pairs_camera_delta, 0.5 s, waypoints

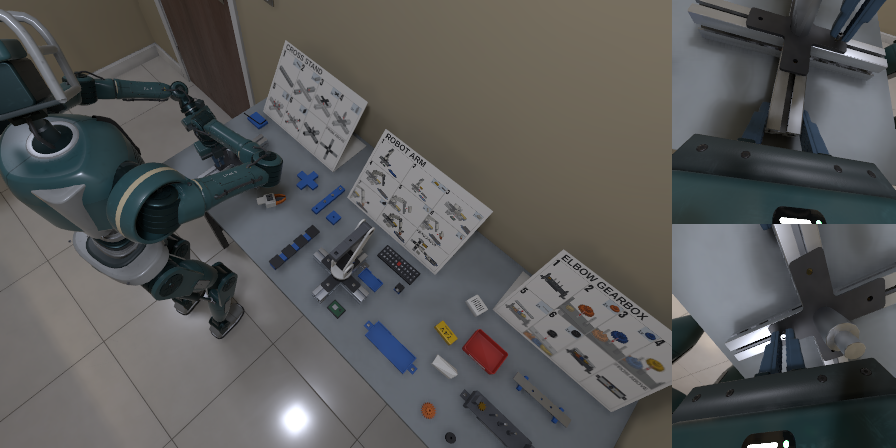R -426 -226 1321, -6 45 89, 82 -48 30, 7. L -480 -327 1415, 49 78 39, -70 62 -36, 40. Base. Camera 1158, 5 -45 -89

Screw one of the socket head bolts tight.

R: position x=+0 y=-1 z=+1 rotation rx=-4.1 ry=+31.4 rz=+62.4 grip=-7 | L: position x=+0 y=+0 z=+0 rotation rx=-0.2 ry=+0.2 rz=+0.3 grip=-12 | base forward=+0 left=+0 turn_left=+0.0
